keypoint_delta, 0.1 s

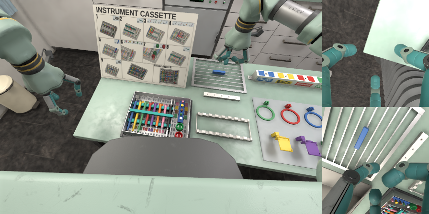R 279 440 485, 0 100 -1, -17 -1 -98, 10, tips 0 0 147, 17 10 108, -17 9 108. L -319 413 274, 0 100 -1, 76 0 65, 69, tips 0 43 147, 37 -21 147, -37 -21 147. Base. Head 2 59. Camera 556, 0 86 51, 100 0 0

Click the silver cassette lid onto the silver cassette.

R509500531502501506500501497t500500500i500499500m500500500 L500500500503500503497500497t500500500i500500500m500500500 B500500500 E499499
